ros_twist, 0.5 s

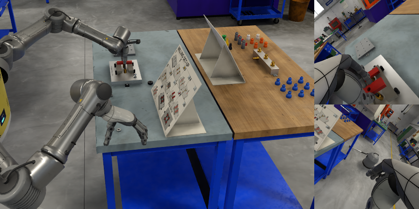R 580 -300 261, 0 0 -100, 100 0 0, 104, tips 9 -10 133, 25 112 135, 7 113 135, -11 113 131. L 651 618 105, 0 4 -100, 1 -100 -4, 17, tips 16 -32 134, 25 -65 136, 7 -66 135, -12 -47 60. Base. Camera 530 -1290 1035, 13 83 -54, 99 -16 0

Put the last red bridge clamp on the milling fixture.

right_twist: {linear: {x: 0.000, y: 0.000, z: 0.000}, angular: {x: 0.00, y: 0.00, z: 0.00}}
right_gripper: {position: 0.104}
right_thumb: {thumb_x: 0.000, thumb_y: 0.000, thumb_z: 0.000}
right_index: {index_x: 0.000, index_y: 0.000, index_z: 0.000}
right_middle: {middle_x: 0.000, middle_y: 0.000, middle_z: 0.000}
right_ring: {ring_x: 0.000, ring_y: 0.000, ring_z: 0.000}
left_twist: {linear: {x: 0.000, y: 0.001, z: -0.019}, angular: {x: 0.00, y: 0.00, z: 0.00}}
left_gripper: {position: 0.002}
left_thumb: {thumb_x: 0.000, thumb_y: 0.000, thumb_z: 0.000}
left_index: {index_x: 0.000, index_y: 0.000, index_z: 0.000}
left_middle: {middle_x: 0.000, middle_y: 0.000, middle_z: 0.000}
left_ring: {ring_x: 0.000, ring_y: 0.000, ring_z: 0.000}
cmd_vel: {linear: {x: 0.000, y: 0.000}, angular: {z: 0.000}}
